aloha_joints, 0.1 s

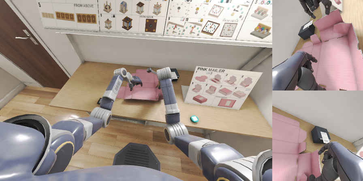R joints -16 35 -1 80 -23 -86 38, 592 -124 916, 0 0 -100, 90 -43 0, 44, tips 15 7 119, 15 89 122, 6 43 74, -10 40 66, -21 39 59. L joints 1 39 -10 57 35 -69 -51, 606 73 832, 1 -1 -100, -58 81 -1, 64, tips 16 9 124, 16 -97 126, 6 -44 74, -10 -40 66, -21 -40 59. Torso joints 619. Base. Camera 107 10 1471, 59 8 -81, 14 -99 0
[0.022, 0.677, -0.181, 0.986, 0.612, -1.209, -0.894, 0.66, 0.016, 0.009, 0.124, 0.016, -0.097, 0.126, 0.006, -0.044, 0.074, -0.010, -0.040, 0.066, -0.021, -0.040, 0.059, -0.282, 0.608, -0.020, 1.394, -0.410, -1.505, 0.667, 0.46, 0.015, 0.007, 0.119, 0.015, 0.089, 0.122, 0.006, 0.043, 0.074, -0.010, 0.040, 0.066, -0.021, 0.039, 0.059, 0.619, 0.000, 0.000, 0.000]

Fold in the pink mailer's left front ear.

[0.054, 0.625, -0.169, 1.146, 0.556, -1.265, -0.774, 0.66, 0.015, 0.007, 0.125, 0.015, -0.100, 0.125, 0.006, -0.044, 0.074, -0.010, -0.040, 0.066, -0.021, -0.039, 0.059, -0.235, 0.561, -0.035, 1.456, -0.216, -1.411, 0.357, 0.52, 0.017, 0.003, 0.124, 0.016, 0.093, 0.125, 0.006, 0.044, 0.073, -0.010, 0.040, 0.066, -0.021, 0.039, 0.059, 0.620, 0.000, 0.000, 0.000]
